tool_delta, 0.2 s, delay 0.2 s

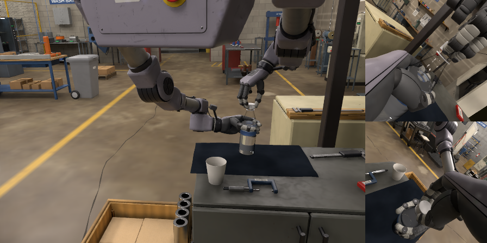R 255 311 1037, -4 100 -9, -94 -7 -33, 25, tips 15 26 124, 22 67 125, 5 66 125, -12 43 56, -28 40 52. L 273 400 1015, 78 15 -60, -61 0 -79, 23, tips 16 -27 121, 22 -68 124, 5 -62 123, -13 -70 121, -35 -80 109. Base. Camera 515, -1 34 94, 100 3 0

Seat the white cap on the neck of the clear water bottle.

R500501503496497553485t501510498i500495499m500496499r500498504l500499503 L499500500500500500485t503468488i498520495m500506498r500503499l501505500 B500500500
